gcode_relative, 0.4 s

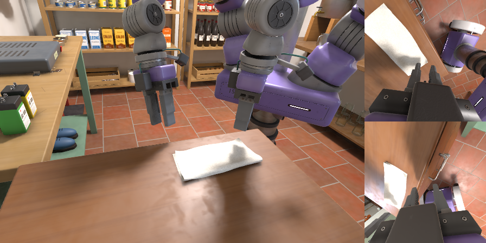R 470 -211 865, 18 32 -93, -19 -92 -35, 37. L 404 -37 884, 0 0 -100, -100 -4 0, 23. Camera 835 11 1137, -76 -35 -54, -45 89 6

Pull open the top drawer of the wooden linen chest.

T1 G91 G1 X-13.2 Y-24.8 Z-30.8 A12.1 B-3.8 C-9.4 S37.2
